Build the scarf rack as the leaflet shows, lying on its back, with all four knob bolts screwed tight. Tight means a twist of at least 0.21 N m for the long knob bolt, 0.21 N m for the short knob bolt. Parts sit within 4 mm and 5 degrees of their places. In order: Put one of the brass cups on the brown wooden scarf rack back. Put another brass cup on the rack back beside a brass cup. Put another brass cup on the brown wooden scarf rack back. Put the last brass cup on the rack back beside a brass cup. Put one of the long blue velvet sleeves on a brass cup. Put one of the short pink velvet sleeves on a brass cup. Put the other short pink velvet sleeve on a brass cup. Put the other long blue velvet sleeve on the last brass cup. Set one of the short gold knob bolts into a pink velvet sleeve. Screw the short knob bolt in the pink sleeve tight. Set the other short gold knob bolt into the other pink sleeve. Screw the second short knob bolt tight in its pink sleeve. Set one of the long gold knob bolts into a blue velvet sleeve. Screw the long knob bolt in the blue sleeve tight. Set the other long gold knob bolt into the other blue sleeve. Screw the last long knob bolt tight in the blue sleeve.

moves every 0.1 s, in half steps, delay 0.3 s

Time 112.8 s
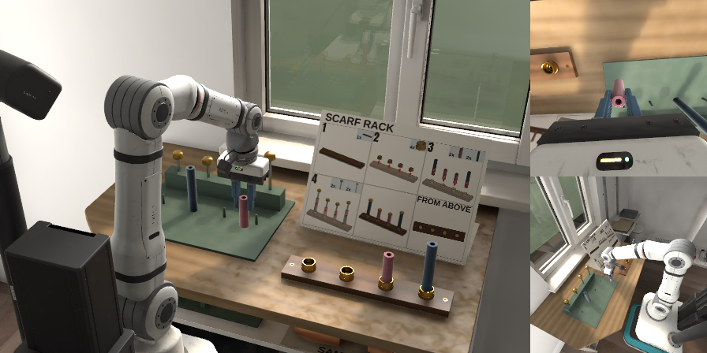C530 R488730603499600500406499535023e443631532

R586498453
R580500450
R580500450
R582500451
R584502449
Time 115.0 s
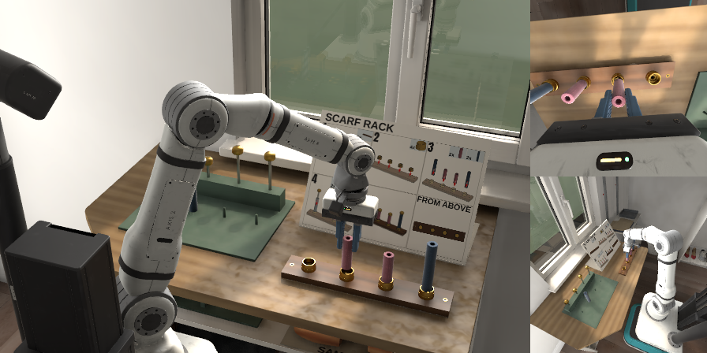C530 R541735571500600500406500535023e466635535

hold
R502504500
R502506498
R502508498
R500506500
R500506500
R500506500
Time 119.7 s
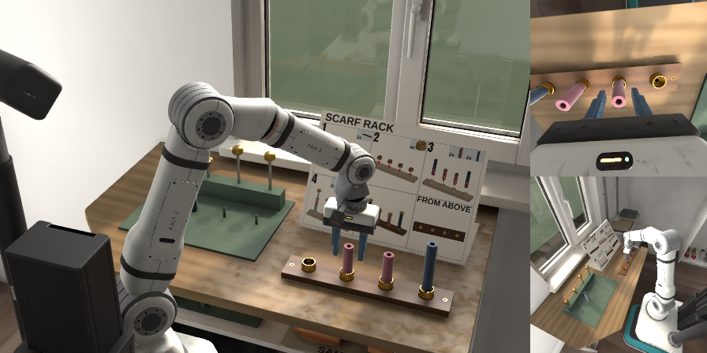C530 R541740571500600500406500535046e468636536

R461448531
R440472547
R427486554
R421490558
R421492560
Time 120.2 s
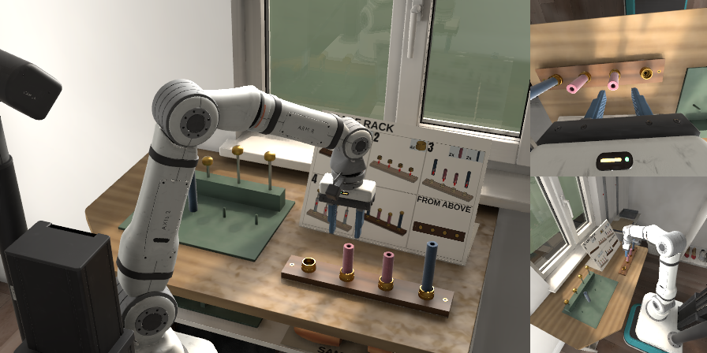C530 R537726574500600500406500535046e461634533

R421496560
R423494562
R421494562
R423492564
R422492566
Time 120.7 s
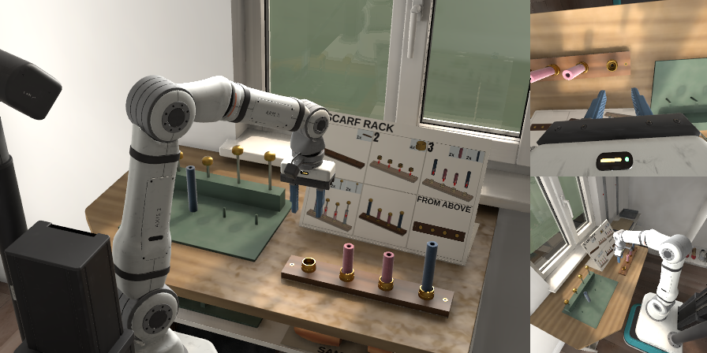C530 R517723590500600499406500535046e451632533

R422494566
R421494564
R421494564
R421494564
R423494564
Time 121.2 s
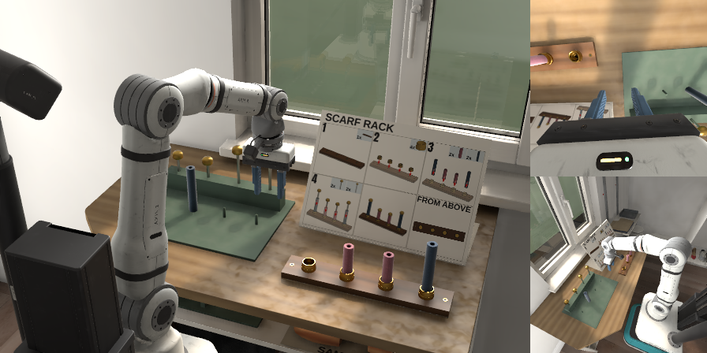C530 R494721609500600499406500535046e445631536

R423496564
R421496564
R421496564
R423498564
R429502564
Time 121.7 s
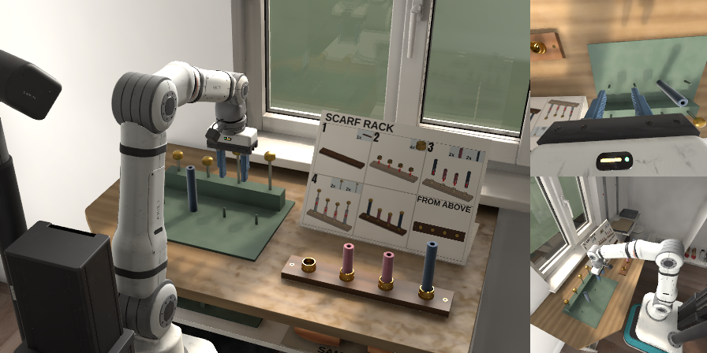C530 R474719624500600500406500535046e443632541

R437508561
R445514554
R459514539
R474510524
R489504511
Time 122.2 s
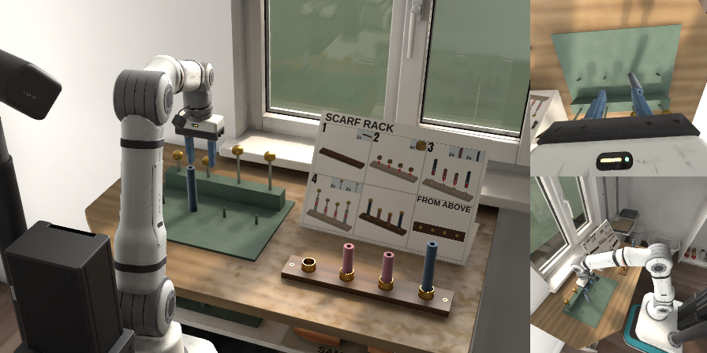C530 R453720642500600499406500535046e440636555

hold
hold
R500500500
hold
hold
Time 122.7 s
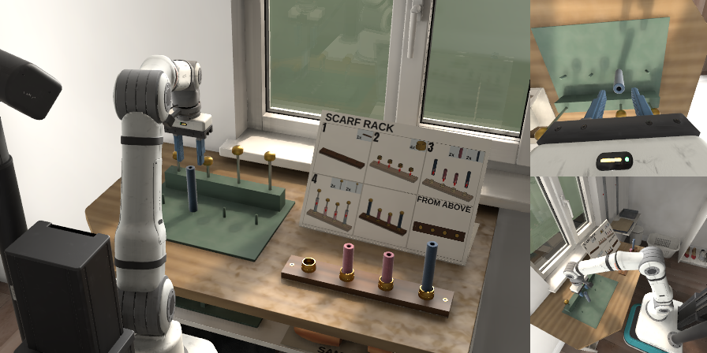C530 R448722647500600500406500535046e439637558

hold
R500508498
R500518498
R500528500
R500534500
R498538498
R498538498
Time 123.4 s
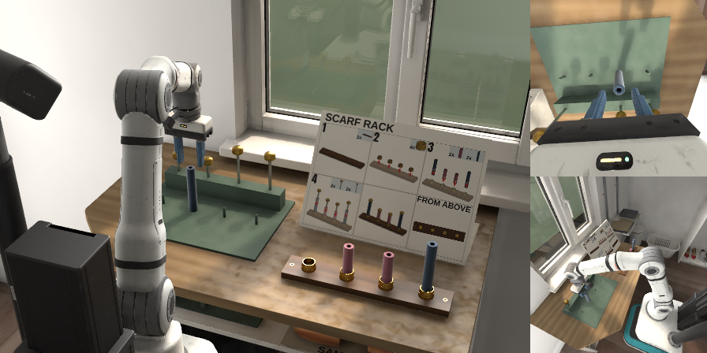C530 R448725647500600500406500535046e439638559

R500528500
R500516500
hold
hold
R500500500
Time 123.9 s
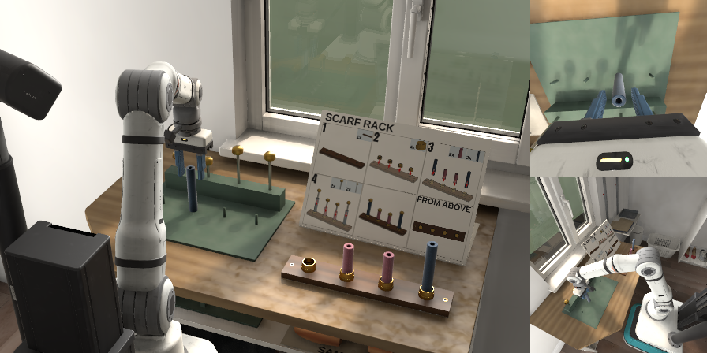C530 R448734647500600500406500535046e440639561

hold
R500500500500500500460
R500500500500500500460
R500500500500500500460
R500500500500500500461
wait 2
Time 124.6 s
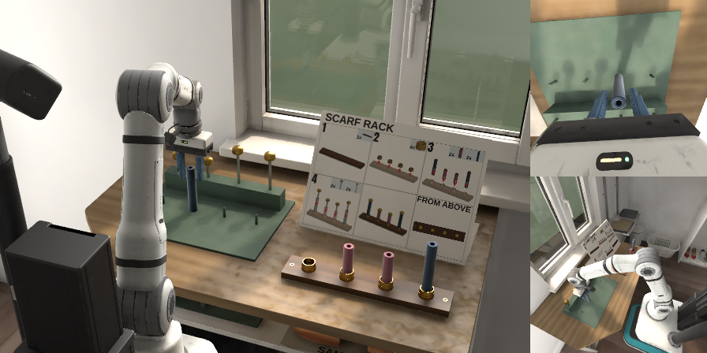C530 R448734647500600500406500535030e440639562

hold
hold
R500480500
R502458500
R502436498
R507428493
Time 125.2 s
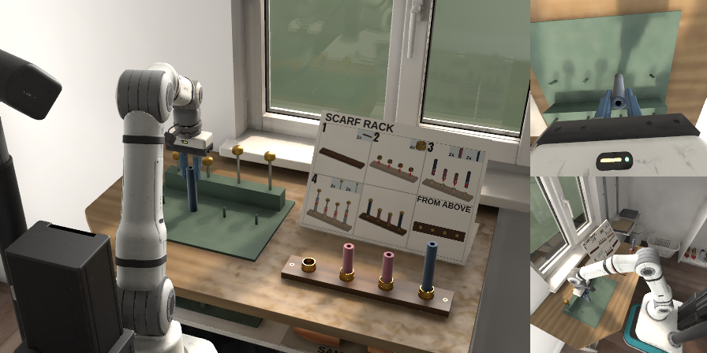C530 R448734647500600500406500535023e440639562

R524442474
R546468456
R561488441
R567498437
R569500435
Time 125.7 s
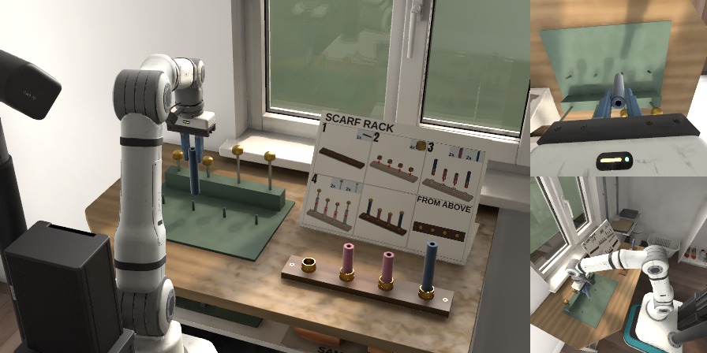C530 R453718642499600500406499535023e440635553

R570500433
R568500433
R565498435
R565498435
R567500435
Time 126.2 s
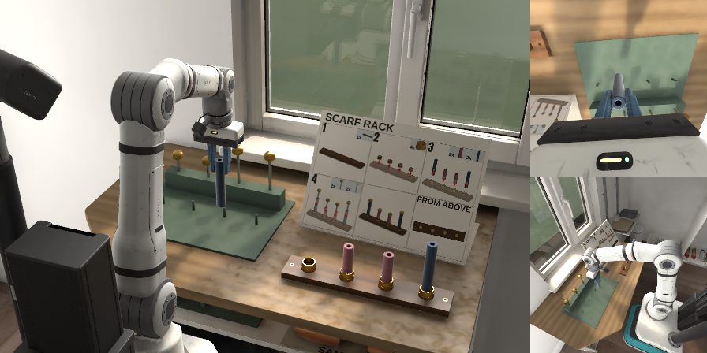C530 R470718626499600500406499535023e442632542

R568500433
R570500433
R567500435
R563500437
R565498435
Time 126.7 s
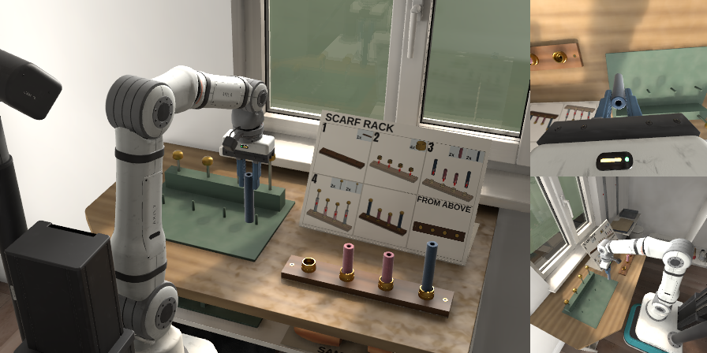C530 R488718608499600500406499535023e443631533

R569496435
R570500433
R566504433
R561512445
R553522462
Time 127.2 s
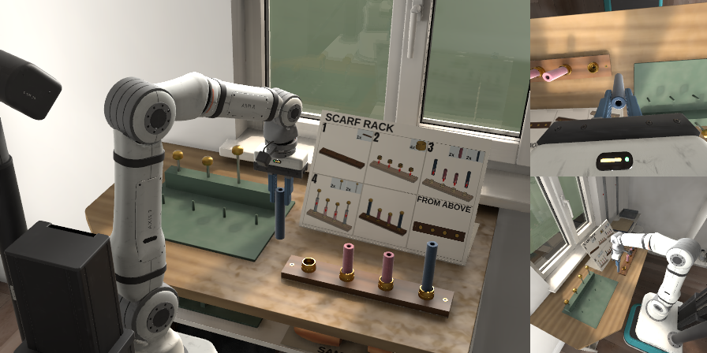C530 R506718591499600500406499535023e443630528

R540526479
R525522488
R510512495
hold
R500500500
